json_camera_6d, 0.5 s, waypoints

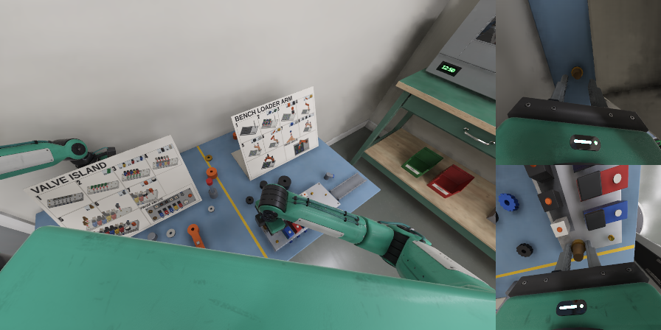R 70 221 665, 0 59 81, 45 72 -53, 27. L -547 64 760, 18 55 82, 20 79 -58, 41. Base. Camera 715, 0 -59 -81
{"right": {"position": [0.070, 0.221, 0.665], "rotation": [0.892, -0.366, 0.265, 0.452, 0.719, -0.528], "gripper": 0.027}, "left": {"position": [-0.547, 0.064, 0.760], "rotation": [0.964, -0.262, -0.032, 0.196, 0.793, -0.577], "gripper": 0.041}, "base": [0.000, 0.000, 0.000]}

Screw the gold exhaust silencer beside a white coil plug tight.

{"right": {"position": [0.069, 0.221, 0.664], "rotation": [0.320, -0.764, 0.560, 0.948, 0.258, -0.188], "gripper": 0.042}, "left": {"position": [-0.547, 0.064, 0.760], "rotation": [0.964, -0.262, -0.033, 0.196, 0.793, -0.577], "gripper": 0.041}, "base": [0.000, 0.000, 0.000]}
